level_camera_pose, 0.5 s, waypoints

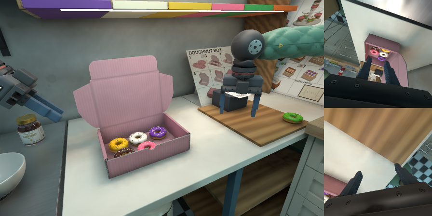R 244 255 523, -1 100 0, 95 1 -33, 88. L -267 171 375, 61 76 21, -44 10 89, 33. Base. Camera 354, -2 40 91, 100 4 0
R561564381499600500595501467088 L433543344561576521456510589033 B500500500

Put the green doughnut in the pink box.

R588564388500600500594500467090
